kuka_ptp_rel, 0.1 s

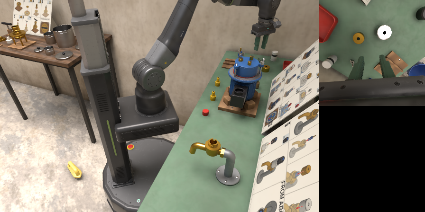R joints -16 45 57 0 79 -83, 663 109 895, -1 -1 -100, -99 -17 1, 34. Torso joints 320. Base. Camera -49 -948 1459, 12 78 -61, 98 -20 -6

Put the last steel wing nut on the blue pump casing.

PTP_REL {A1 -0.95, A2 3.17, A3 -3.97, A4 -0.31, A5 0.83, A6 -1.01}
